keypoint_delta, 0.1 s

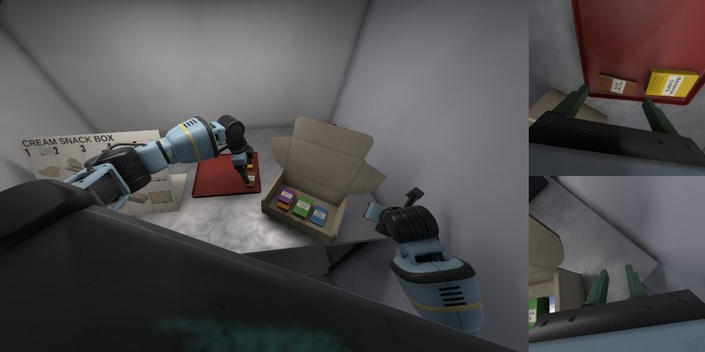R 368 522 269, 29 81 51, 87 0 -49, 30. L -65 537 478, 21 98 -1, 5 0 100, 95. Base. Head 18 50. Camera 603, 0 76 64, 100 0 0

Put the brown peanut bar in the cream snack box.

R500500500 L500526500499500496501500504 B500500500 E500500
